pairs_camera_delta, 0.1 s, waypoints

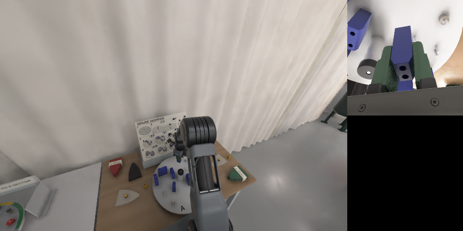R 44 291 808, 1 84 54, 51 -47 72, 22. Base. Camera 1643, 0 -84 -54

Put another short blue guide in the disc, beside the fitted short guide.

position x=-64 y=+26 z=-74 rotation rx=-0.4 ry=+0.2 rz=+0.3 grip=-10 | base forward=+0 left=+0 turn_left=+0.0
